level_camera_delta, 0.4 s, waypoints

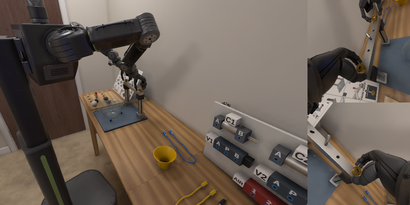R -87 364 957, 0 100 -1, 78 1 63, 34, tips 12 16 104, 20 62 106, 5 62 105, -9 34 55, -18 33 50. L -209 366 1151, 0 100 1, -98 -1 21, 34, tips 13 -16 105, 20 -63 105, 6 -63 105, -8 -34 55, -18 -33 50. Base. Camera 590, 1 44 90, 100 -2 0

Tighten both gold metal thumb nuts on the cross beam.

R502500499501441500501t500499500i500500500m500499500r500500500l500500500 L499498499497455499500m499499500r500500499l501500499 B500500500
